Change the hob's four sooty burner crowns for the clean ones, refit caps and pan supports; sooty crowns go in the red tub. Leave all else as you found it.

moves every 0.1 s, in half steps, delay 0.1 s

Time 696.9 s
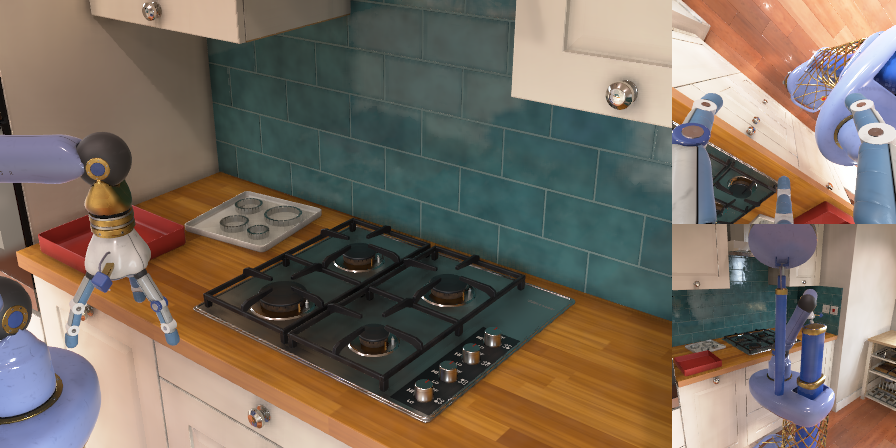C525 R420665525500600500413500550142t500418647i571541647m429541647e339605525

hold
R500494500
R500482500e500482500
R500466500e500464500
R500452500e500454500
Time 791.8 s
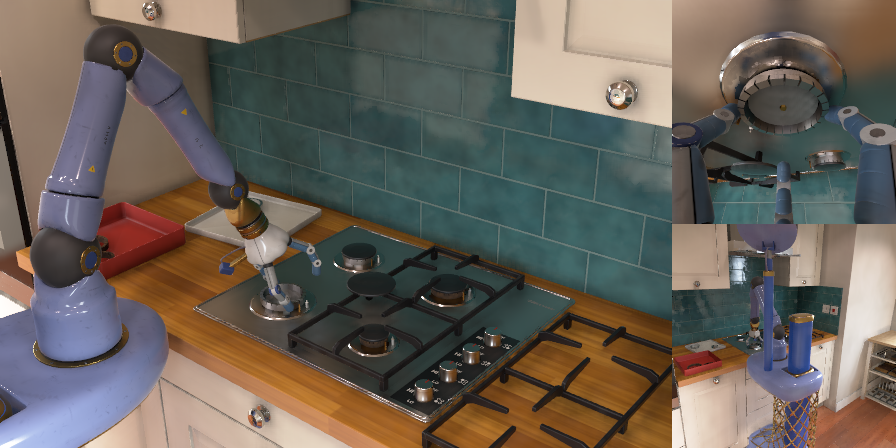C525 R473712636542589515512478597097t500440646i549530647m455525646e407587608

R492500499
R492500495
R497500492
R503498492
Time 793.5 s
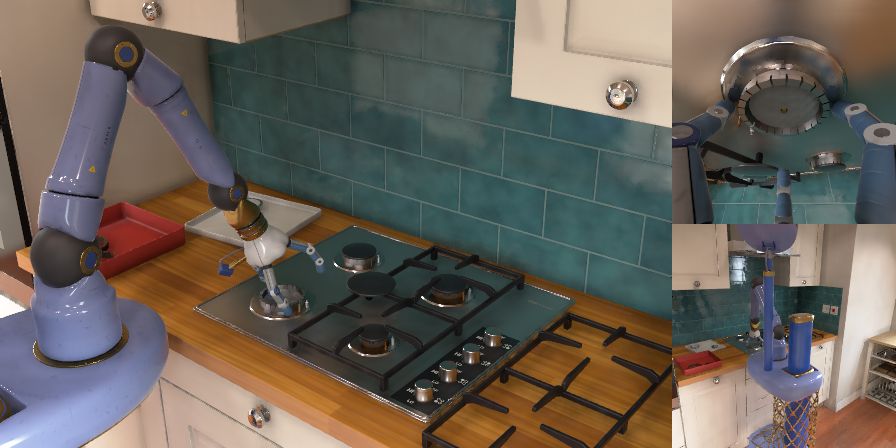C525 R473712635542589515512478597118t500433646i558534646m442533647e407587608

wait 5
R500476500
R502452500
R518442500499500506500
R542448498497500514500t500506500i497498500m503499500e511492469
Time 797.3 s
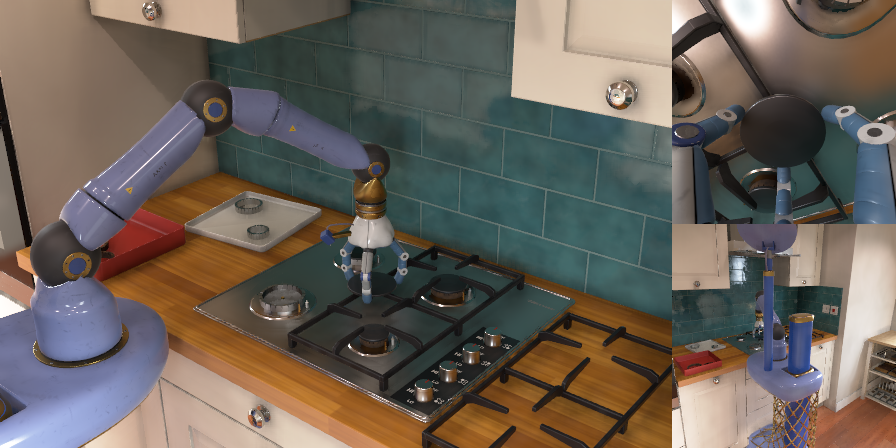C525 R512711634500600499519501598095t500442647i547527647m453527647e443612611

Rt500506500i489493499m510494500
Rt500509500i488493499m512493499
Rm511494499
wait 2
R500488500
R500470498
R498456498
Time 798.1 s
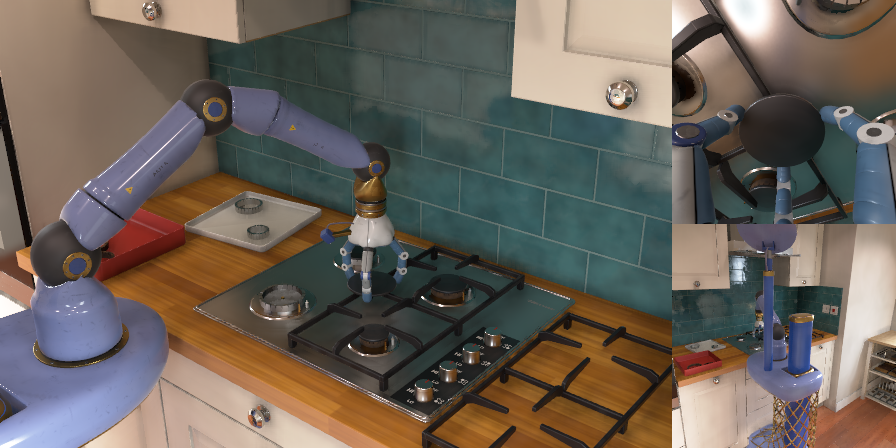C525 R512709634500600499519501598093t500443647i546526647m454526647e443612611

R498454498
R498466500
R500482500
hold
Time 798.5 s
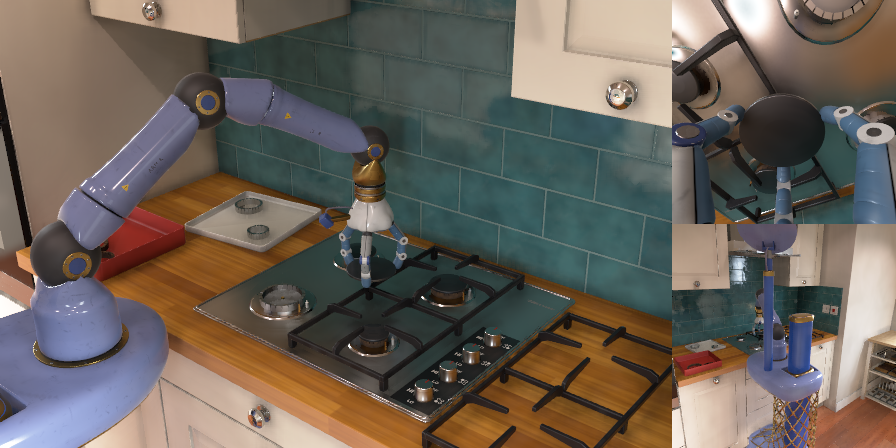C525 R512702634500600499519501598093t500443647i546526647m454526647e441608609

hold
hold
R472500501
R442500501
R414496500
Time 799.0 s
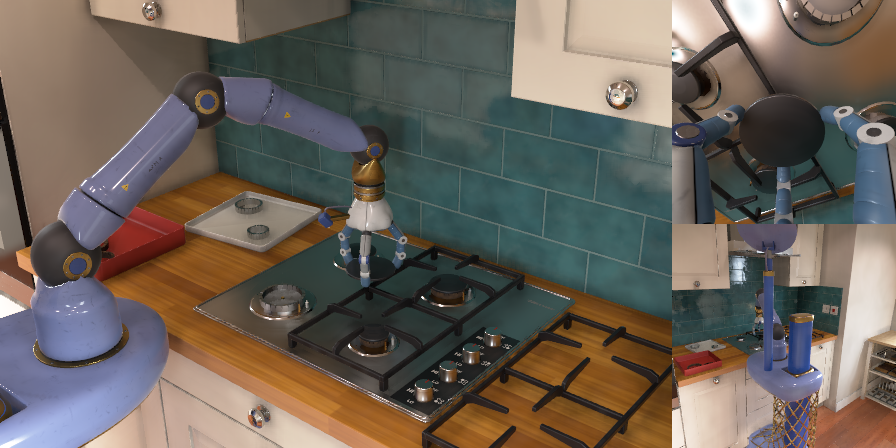C525 R510702634500600499519501598093t500443647i546526647m454526647e439607609

R398496499
R390498498e426444493
R390498500
R396498501
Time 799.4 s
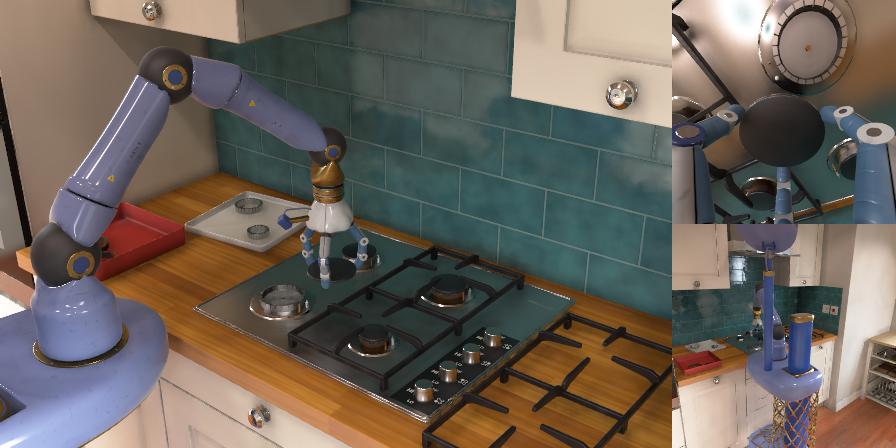C525 R490702633500600500519500598093t500443647i546526647m454526647e426595607

R406500499
R430500500500500502500
R454498500
R478498500
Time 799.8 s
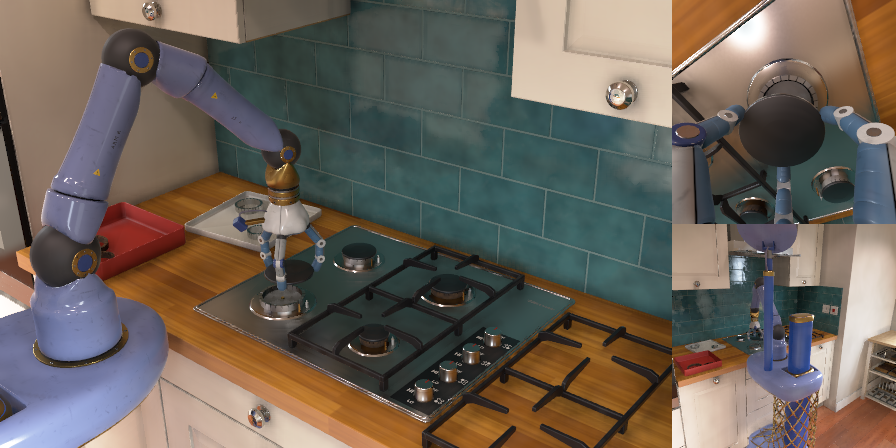C525 R470702633501600500519500598093t500443647i546526647m454526647e414588604

hold
hold
R500498500
hold
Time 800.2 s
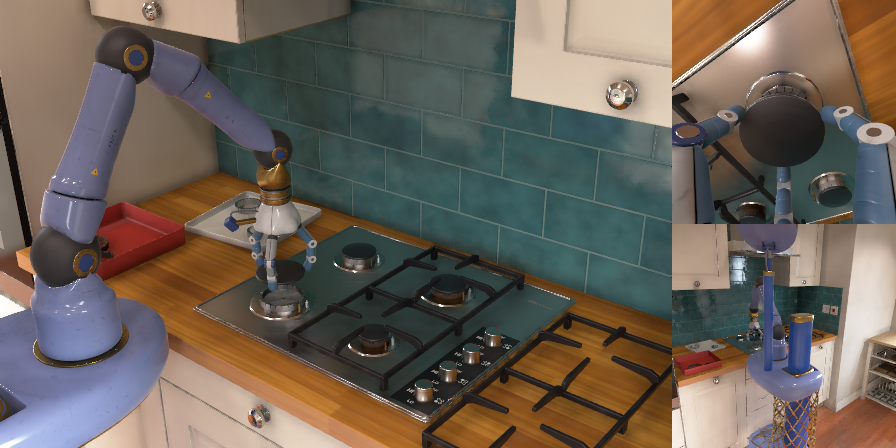C525 R467702633500600500519500598093t500443647i546526647m454526647e413587603

hold
R500518502
R500538502
R500546502
R500544500
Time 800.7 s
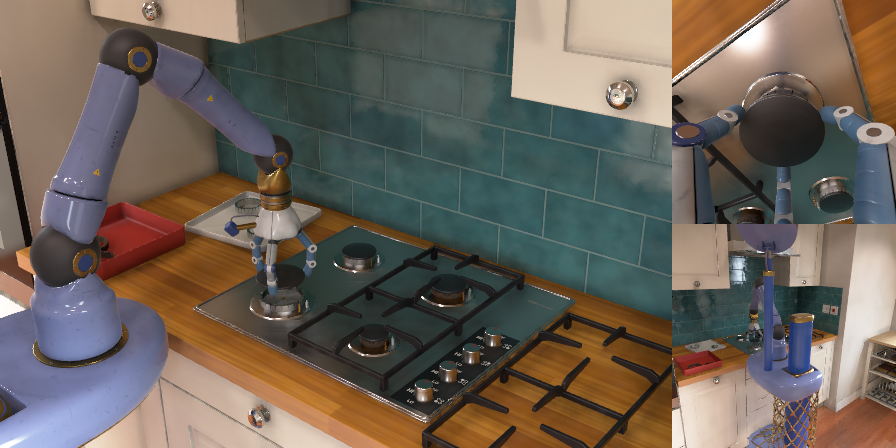C525 R467706634500600500519500598093t500443647i546526647m454526647e414588605

R500534500
R502524500
hold
R500504498t500506500i491496500m507495500
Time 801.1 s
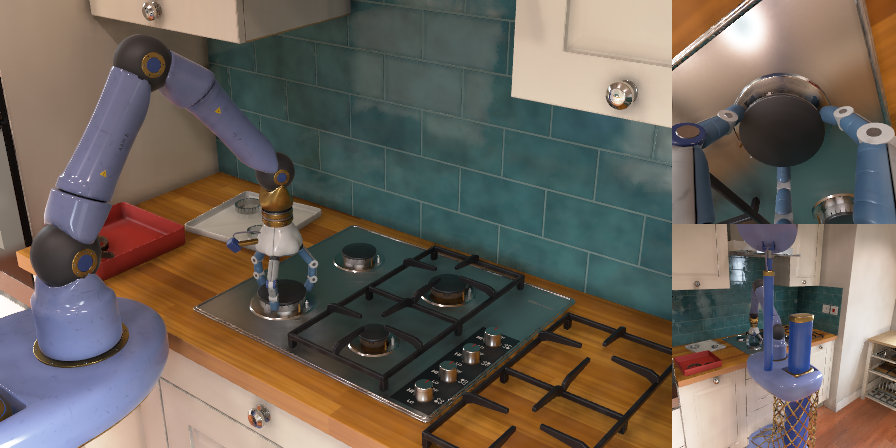C525 R467714634500600499519501598093t500443647i546526647m454526647e418592608

R500500498t500502500i497499500m502498500
Rt500499500i501500500m499500500
Rt500498500i501500500m499501500
Rt500498500i502501500m499501500
Rt500498500i502501500m498501500
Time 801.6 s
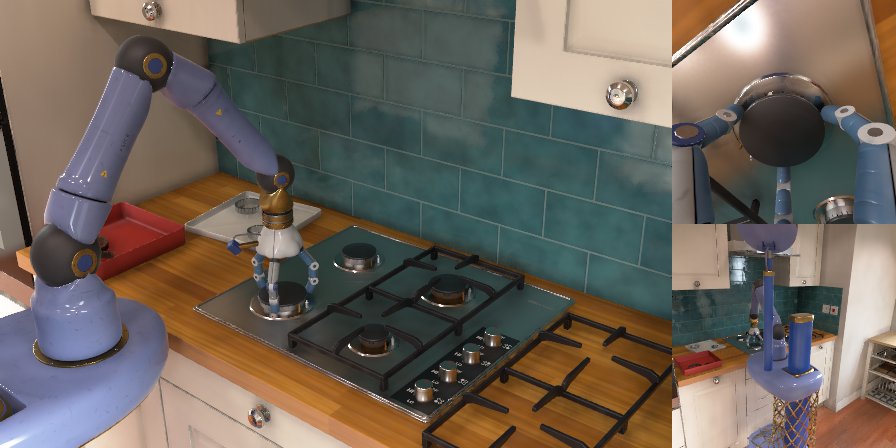C525 R468715633500600500519500598097t500441647i548528647m452527647e419592609

Rt500495500i506503500m494503500
Rt500497500i505503500m495503500
Rt500499500
hold
R500496500
R500482500
